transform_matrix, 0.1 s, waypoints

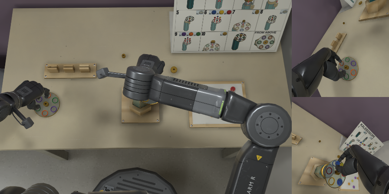R 475 68 210, -5 -6 -100, 100 3 -5, 5, tips 16 32 124, 16 61 125, 7 44 64, -10 42 57, -21 41 52. L 353 420 51, 0 1 -100, -94 33 0, 17, tips 14 -24 124, 15 -70 125, 7 -43 74, -10 -41 66, -22 -39 59. Base. Camera 139 -16 1091, 30 7 -95, 25 -97 1
right matrix: -0.031 0.998 -0.048 0.475 0.998 0.028 -0.058 0.068 -0.056 -0.050 -0.997 0.210; gripper: 0.005; thumb: 0.016 0.032 0.124; index: 0.016 0.061 0.125; middle: 0.007 0.044 0.064; ring: -0.010 0.042 0.057; little: -0.021 0.041 0.052
left matrix: -0.328 -0.945 0.000 0.353 -0.944 0.328 0.012 0.420 -0.012 0.004 -1.000 0.051; gripper: 0.017; thumb: 0.014 -0.024 0.124; index: 0.015 -0.070 0.125; middle: 0.007 -0.043 0.074; ring: -0.010 -0.041 0.066; little: -0.022 -0.039 0.059
base: 0.000 0.000 0.000

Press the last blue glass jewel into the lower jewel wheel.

right matrix: -0.030 0.998 -0.047 0.475 0.998 0.028 -0.056 0.068 -0.055 -0.049 -0.997 0.201; gripper: 0.000; thumb: 0.016 0.039 0.123; index: 0.017 0.055 0.124; middle: 0.007 0.044 0.065; ring: -0.010 0.042 0.056; little: -0.021 0.041 0.051
left matrix: -0.328 -0.945 0.001 0.353 -0.945 0.328 0.012 0.421 -0.011 0.003 -1.000 0.051; thumb: 0.015 -0.024 0.124; index: 0.015 -0.069 0.125; ring: -0.010 -0.040 0.066; little: -0.021 -0.039 0.059
